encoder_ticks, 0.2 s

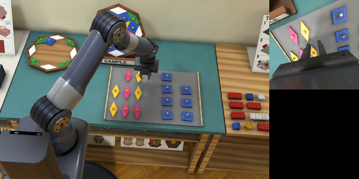R joints 41 57 77 8 42 -43, 476 -336 77, 13 1 -99, -7 -100 -2, 26. Torso joints 530. Base. Camera -560 -291 1296, 61 0 -79, 5 -100 4
2516,2691,2919,2138,2523,1559,26,530,0,0,2048

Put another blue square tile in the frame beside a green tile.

2565,2732,2828,2126,2575,1551,26,530,0,0,2048
